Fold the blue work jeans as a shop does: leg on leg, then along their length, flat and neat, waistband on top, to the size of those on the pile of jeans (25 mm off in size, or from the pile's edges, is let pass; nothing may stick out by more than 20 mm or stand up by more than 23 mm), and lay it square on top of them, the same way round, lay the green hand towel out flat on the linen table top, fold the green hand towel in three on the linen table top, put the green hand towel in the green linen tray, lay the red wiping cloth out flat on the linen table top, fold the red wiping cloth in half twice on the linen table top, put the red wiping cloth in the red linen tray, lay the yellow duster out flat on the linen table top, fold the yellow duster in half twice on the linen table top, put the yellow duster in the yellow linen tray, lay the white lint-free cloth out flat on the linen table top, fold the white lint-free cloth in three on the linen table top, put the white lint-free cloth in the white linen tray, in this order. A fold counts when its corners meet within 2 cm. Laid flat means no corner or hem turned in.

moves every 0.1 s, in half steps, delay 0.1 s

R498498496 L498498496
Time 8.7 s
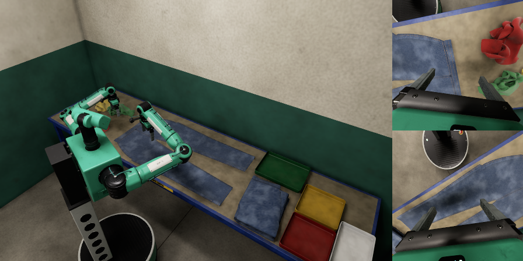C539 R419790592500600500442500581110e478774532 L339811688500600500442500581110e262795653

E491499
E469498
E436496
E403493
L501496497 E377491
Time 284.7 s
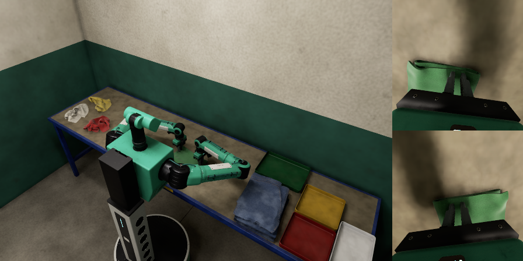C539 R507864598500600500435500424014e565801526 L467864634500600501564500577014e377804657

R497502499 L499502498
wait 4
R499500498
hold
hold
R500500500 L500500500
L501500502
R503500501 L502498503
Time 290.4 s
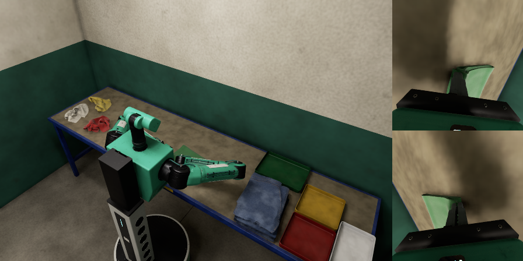C539 R492863581535584541446554436003e561809531 L451864617536584541554446564000e361812655

hold
hold
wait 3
L497494495499500503514
L493490493496500505500
L492488491495500503500
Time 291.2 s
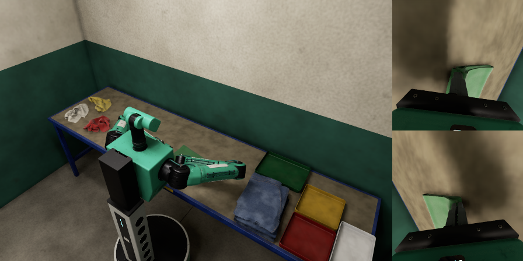C539 R492863581535584541446554436003e561809531 L451863617535584540555446564003e361811655

L492490491495500503505
L493496493493500507500
L495500493491500508506
L497502492491500508500
L497502495491500508505
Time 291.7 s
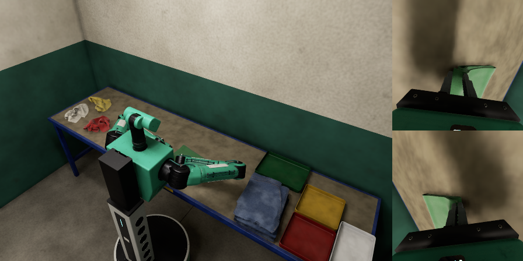C539 R492863581535584541446554436003e561809531 L449861616531589535557453567025e361810655

L497502495491500508500
L497502495490500507500
L498506497493500505500
L499508498497500502500
L499510498
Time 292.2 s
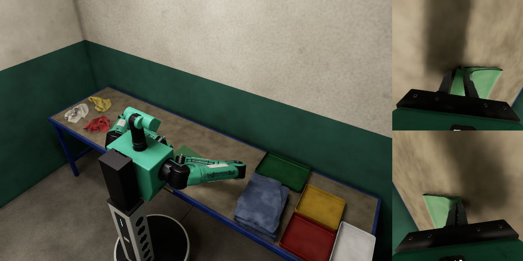C539 R492863581535584541446554436003e561809531 L449863615525593528560463571030e362809656

L499508498499500503500
L499508498498500504500
L502508499497500502503
L502504499502500499500
L500500500505500497492
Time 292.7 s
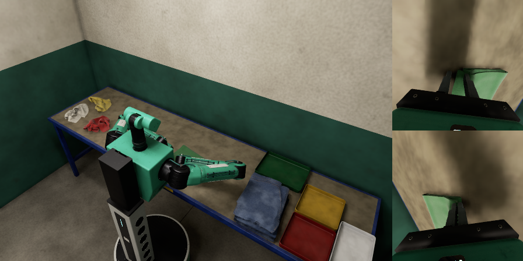C539 R492863581535584541446554436003e561809531 L449865615523594526561466571033e362810655

L501500502505500494500
L502500503505500494500
L503500501505500494500
L503500501507500495495
L504500502508500494500
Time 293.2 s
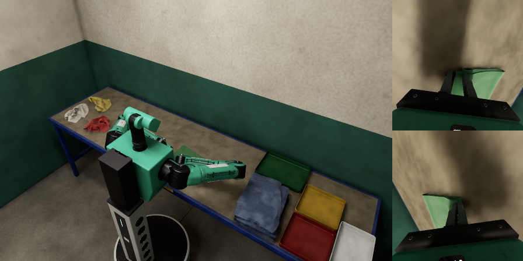C539 R492863581535584541446554436003e561809531 L449865615527592530559460570025e361811655

L504498502509500492497
L503498501510500490500
L501498502510500490497
L501500502509500492500
L500498500509500492497
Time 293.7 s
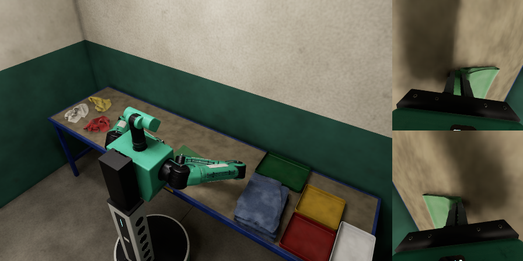C539 R492863581535584541446554436003e561809531 L450865616533587538556450566014e361813654

L501498502
L503496501502500499497
L503496501
L501496502500500500497
L501496502
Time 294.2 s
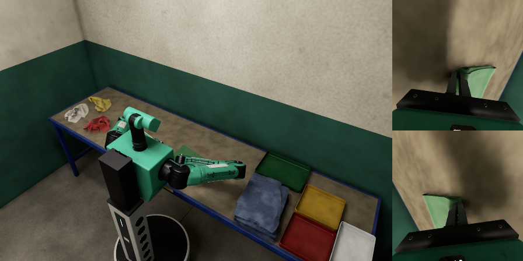C539 R492863581535584541446554436003e561809531 L451865617536584541555446564007e361813654

L501494502
hold
L502496499
hold
L499496498
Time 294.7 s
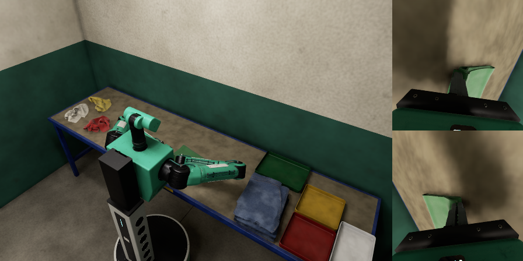C539 R492863581535584541446554436003e561809531 L451864617536584541554446564000e361813654

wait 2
L499498498
hold
L502496499
hold
L499498498
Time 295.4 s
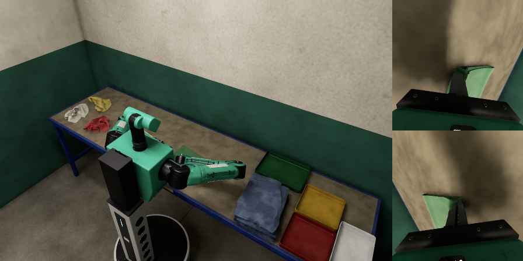C539 R492863581535584541446554436003e561809531 L451864617536584541555446564000e361812654

hold
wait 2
L497484495494494502507e505488504
L495470493487488502509e507482507
L494468492482480503500e506488505
L493474493480472502500
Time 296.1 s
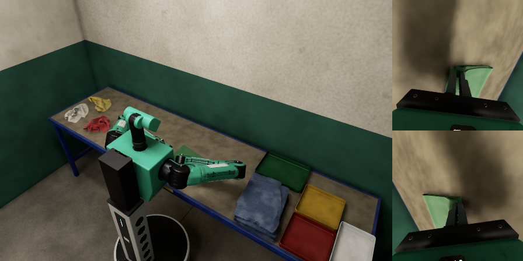C539 R492863581535584541446554436003e561809531 L451861617533586538552449569008e361810655

L493482493481470501500
L494490495484468501503
L495492496483468500500
L497492495483468500500
L494492495483466500500
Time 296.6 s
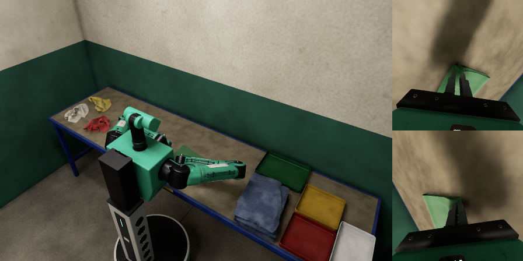C539 R492863581535584541446554436003e561809531 L449856615523593530530464588011e363812655

L495492493483468500504
L495492493484468501500
L494494495484468501500
L495496493483468500500
L497496495483468500504e496504498
